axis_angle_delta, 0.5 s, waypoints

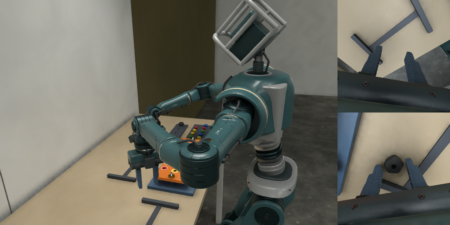R 534 -90 29, 0 1 -100, 68 73 1, 44. L 303 367 168, 0 0 -100, -68 -73 0, 44. Base. Camera -129 1049 699, 42 -84 -34, -90 -44 -4

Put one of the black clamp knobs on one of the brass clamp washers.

right position: 0.0 0.1 -0.9; rotation: 0.07 -0.15 -0.99 0.2; gripper: 0.4
left position: 0.0 0.0 0.0
base: 0.0 0.0 0.0
